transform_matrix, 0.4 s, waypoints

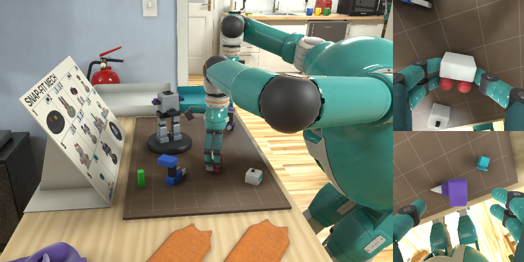R 372 -169 943, -1 0 -100, -27 -96 0, 82, tips 0 -50 145, 12 49 147, -12 48 147. L 439 133 878, 0 0 -100, -24 -97 0, 33, tips 0 24 145, 12 -26 146, -12 -26 146. Base. Camera 512 914 1302, -2 -91 -41, -100 2 1
right matrix: 0.964 -0.267 -0.006 0.372 -0.267 -0.964 0.003 -0.169 -0.006 -0.001 -1.000 0.943; gripper: 0.082; thumb: 0.000 -0.050 0.145; index: 0.012 0.049 0.147; middle: -0.012 0.048 0.147
left matrix: 0.971 -0.238 0.000 0.439 -0.238 -0.971 0.004 0.133 -0.001 -0.004 -1.000 0.878; gripper: 0.033; thumb: 0.000 0.024 0.145; index: 0.012 -0.026 0.146; middle: -0.012 -0.026 0.146
base: 0.000 0.000 0.000

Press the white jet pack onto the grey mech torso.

right middle: -0.012 0.049 0.147
left matrix: 0.910 -0.415 0.003 0.448 -0.415 -0.910 0.006 0.125 0.000 -0.006 -1.000 0.924; gripper: 0.018; thumb: 0.000 -0.007 0.131; index: 0.012 -0.001 0.138; middle: -0.012 -0.002 0.138
